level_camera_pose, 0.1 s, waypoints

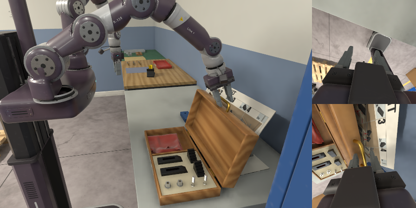R 263 307 718, 36 93 6, 92 -37 16, 36. L -245 317 1224, 1 100 1, 33 0 -94, 65. Base. Camera 572, -1 40 91, 100 1 0
R566577430536593506592463516036 L439579556501600501533500406065 B500500500

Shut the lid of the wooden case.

R566577429536593506592463516024 L439579556500600500533500406065 B500499500
